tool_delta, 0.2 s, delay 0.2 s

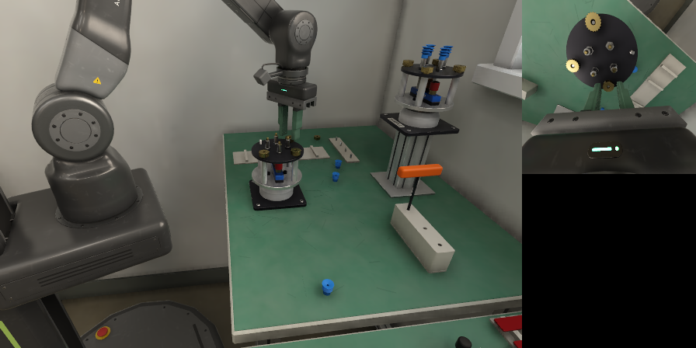R 67 286 683, 0 100 0, -70 0 71, 28. Base. Camera 1259, 0 51 86, 100 1 0

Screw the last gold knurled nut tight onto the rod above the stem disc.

R451521480500500449506
